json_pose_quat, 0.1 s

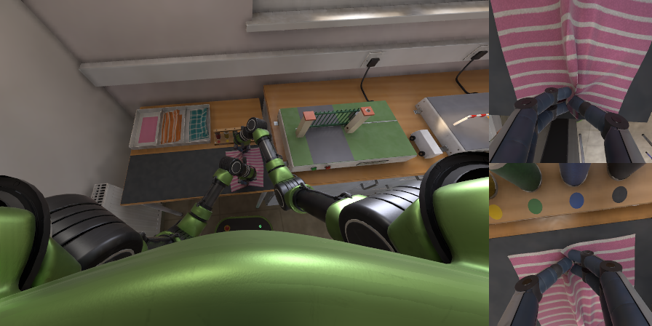R 551 -16 30, 0 0 -100, 1 -100 0, 0, tips 0 -6 145, 12 5 147, -12 6 147. L 362 -31 29, 0 0 -100, 2 -100 0, 0, tips 0 5 142, 12 -7 145, -12 -7 145. Base. Head -3 66. Camera 93 -3 877, 40 -2 -91, -5 -100 0
{"right": {"position": [0.551, -0.016, 0.030], "rotation": [0.002, 1.000, 0.006, 0.002], "gripper": 0.000, "thumb": [0.000, -0.006, 0.145], "index": [0.012, 0.005, 0.147], "middle": [-0.012, 0.006, 0.147]}, "left": {"position": [0.362, -0.031, 0.029], "rotation": [0.001, 1.000, 0.008, 0.001], "gripper": 0.000, "thumb": [0.000, 0.005, 0.142], "index": [0.012, -0.007, 0.145], "middle": [-0.012, -0.007, 0.145]}, "base": [0.000, 0.000, 0.000], "head": [-0.054, 1.152]}

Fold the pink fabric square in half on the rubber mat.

{"right": {"position": [0.551, -0.016, 0.033], "rotation": [0.003, 1.000, 0.006, 0.001], "gripper": 0.001, "thumb": [0.000, 0.007, 0.139], "index": [0.012, -0.006, 0.142], "middle": [-0.012, -0.006, 0.142]}, "left": {"position": [0.362, -0.031, 0.032], "rotation": [0.000, 1.000, 0.008, 0.000], "thumb": [0.000, 0.000, 0.140], "index": [0.012, -0.002, 0.143], "middle": [-0.012, -0.002, 0.143]}, "head": [-0.055, 1.150]}
